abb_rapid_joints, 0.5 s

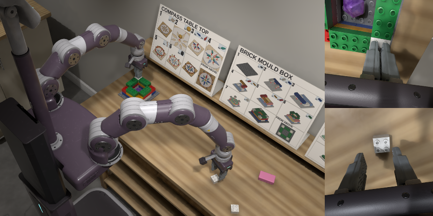R joints 43 46 27 71 0 36 -26, 399 -508 72, 0 -1 -100, 29 96 0, 44. L joints -1 58 19 55 0 48 3, 582 174 80, 0 0 -100, -3 100 0, 6. Torso joints 808. Base. Camera -408 -893 1448, 49 44 -75, 68 -73 2
T_ROB_R: MoveAbsJ [43.0,46.0,26.6,71.5,-0.3,35.5,-25.6], vmax, fine, tool0;
T_ROB_R: g_MoveTo 44.5;
T_ROB_L: MoveAbsJ [-1.3,57.8,19.3,54.6,0.4,48.2,2.6], vmax, fine, tool0;
T_ROB_L: g_MoveTo 6.1;
Set_torso [807.9];
Set_base [0.0,0.0,0.0];

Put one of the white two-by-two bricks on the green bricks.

T_ROB_R: MoveAbsJ [43.1,45.8,26.7,71.6,-0.2,35.5,-25.9], vmax, fine, tool0;
T_ROB_L: MoveAbsJ [-1.5,55.9,19.8,56.1,0.2,48.3,2.9], vmax, fine, tool0;
T_ROB_L: g_MoveTo 8.0;
Set_base [0.1,-0.1,0.0];
